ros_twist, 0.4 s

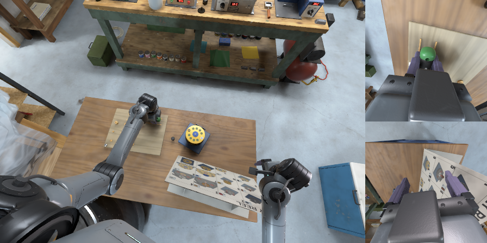R 401 -245 199, 0 0 -100, -86 -52 0, 94. L 457 347 39, 0 1 -100, -94 -34 0, 32. Base. Camera 210 27 912, 33 18 -93, 47 -88 0

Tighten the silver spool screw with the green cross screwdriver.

right_twist: {linear: {x: 0.000, y: 0.000, z: 0.000}, angular: {x: 0.00, y: 0.00, z: 0.00}}
right_gripper: {position: 0.094}
left_twist: {linear: {x: 0.002, y: -0.003, z: -0.029}, angular: {x: 0.00, y: 0.00, z: 0.00}}
left_gripper: {position: 0.028}
cmd_vel: {linear: {x: 0.000, y: 0.000}, angular: {z: 0.000}}
